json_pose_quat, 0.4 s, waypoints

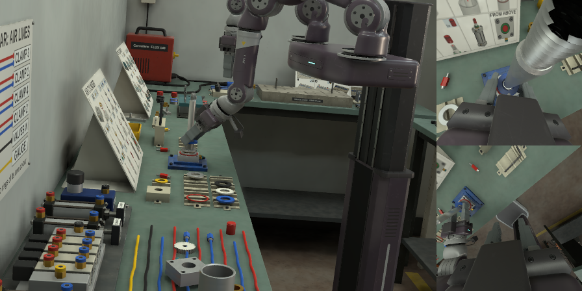R 281 -274 272, 0 0 -100, -66 -75 0, 40. L 438 -124 86, 53 -43 -73, -64 -77 0, 46. Base. Camera 929 1860 543, -27 -93 -22, -96 26 9
{"right": {"position": [0.281, -0.274, 0.272], "rotation": [0.000, -0.936, 0.353, 0.001], "gripper": 0.040}, "left": {"position": [0.438, -0.124, 0.086], "rotation": [0.123, 0.876, -0.315, 0.345], "gripper": 0.046}, "base": [0.000, 0.000, 0.000]}

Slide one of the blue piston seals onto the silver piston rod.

{"right": {"position": [0.281, -0.275, 0.272]}, "left": {"position": [0.438, -0.124, 0.071], "gripper": 0.060}}
